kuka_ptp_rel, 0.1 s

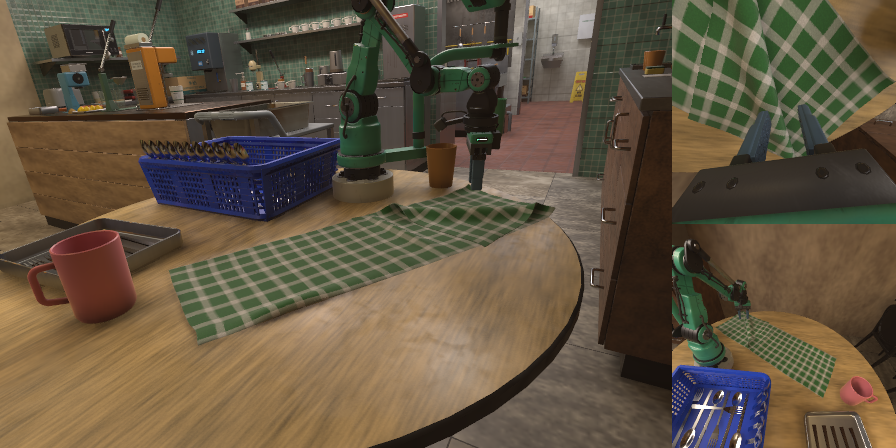R joints -32 15 138 3 93 -33, 230 153 69, -7 1 -100, -90 42 7, 30. Camera 868 -243 278, -91 18 -36, 22 97 -8

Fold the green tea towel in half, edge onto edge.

PTP_REL {A1 1.70, A2 0.94, A3 -0.15, A4 -0.72, A5 -1.12, A6 2.17}
